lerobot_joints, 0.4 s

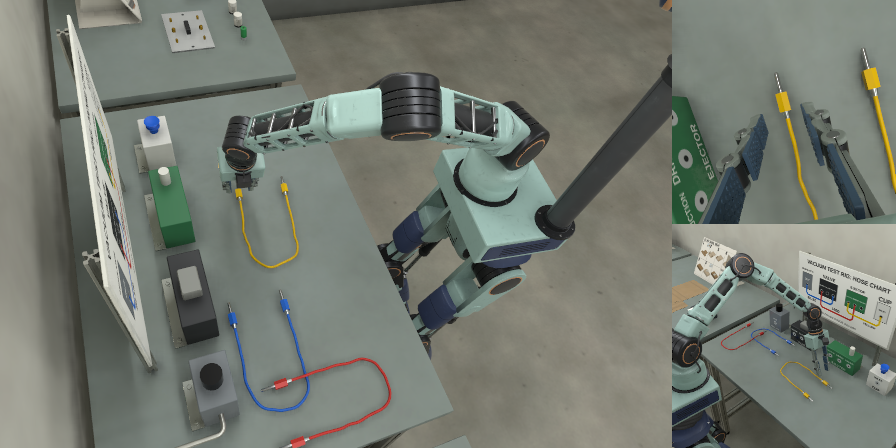R joints -19 56 -41 91 20 40 68, 568 -175 83, 0 -34 -94, -100 0 0, 41. Torso joints 416. Camera 641 589 1061, -24 -52 -82, -96 24 13
{"j1.pos": -19.0, "j2.pos": 55.7, "j3.pos": -40.7, "j4.pos": 91.5, "j5.pos": 20.3, "j6.pos": 39.9, "j7.pos": 68.1, "grip.pos": 30, "t1.pos": 415.9}

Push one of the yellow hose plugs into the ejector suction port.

{"j1.pos": -16.3, "j2.pos": 60.0, "j3.pos": -38.6, "j4.pos": 89.8, "j5.pos": 21.8, "j6.pos": 36.9, "j7.pos": 67.8, "grip.pos": 28, "t1.pos": 416.0}
